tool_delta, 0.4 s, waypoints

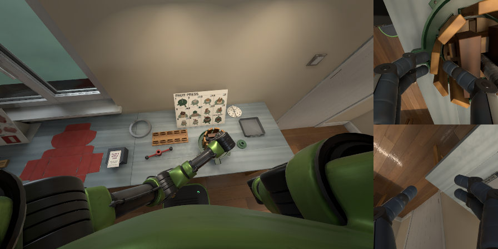R 684 638 118, 9 99 14, -83 -1 56, 55, tips 0 -37 145, 12 35 147, -12 35 147. L 190 779 283, -2 100 -9, 20 9 98, 19, tips 0 19 145, 12 -18 147, -12 -18 147. Base. Head -6 59. Camera 950, 0 86 51, 100 0 0

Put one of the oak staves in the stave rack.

R501500499500500500501t500500500i500500500m500500500 L502500500500500500501t500500500i500500500m500500500 B500500500
